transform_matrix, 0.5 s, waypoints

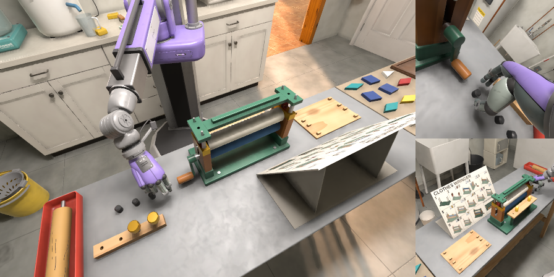R 710 62 46, 0 0 -100, 79 62 0, 42, tips 15 19 122, 24 76 123, 6 76 123, -9 31 78, -18 32 70. Base. Camera 991 240 586, -65 -4 -76, 2 100 -7
matrix: -0.619 0.785 0.001 0.710 0.785 0.619 0.001 0.062 0.000 0.002 -1.000 0.046; gripper: 0.042; thumb: 0.015 0.019 0.122; index: 0.024 0.076 0.123; middle: 0.006 0.076 0.123; ring: -0.009 0.031 0.078; little: -0.018 0.032 0.070
base: 0.000 0.000 0.000

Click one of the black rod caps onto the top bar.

matrix: -0.620 0.785 0.002 0.710 0.785 0.620 0.000 0.061 -0.001 0.002 -1.000 0.020; ring: -0.009 0.031 0.077; little: -0.017 0.032 0.070
